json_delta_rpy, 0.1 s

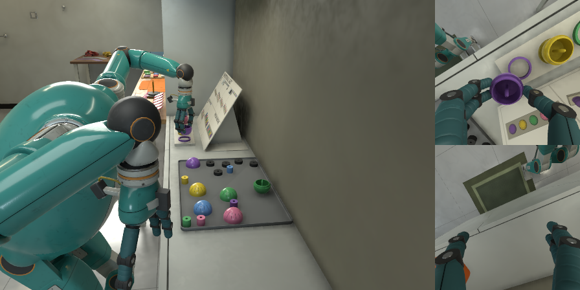R 249 -480 168, 0 0 -100, 36 93 0, 126, tips 0 -75 146, 12 74 147, -12 74 147. L 358 393 84, 0 0 -100, 55 84 0, 48, tips 0 33 146, 12 -32 146, -12 -32 146. Base. Camera 301 -908 543, 14 91 -38, 99 -14 2

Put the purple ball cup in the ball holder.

{"left": {"position": {"x": -0.9, "y": 0.7, "z": -1.8}, "grip": 0.27}}
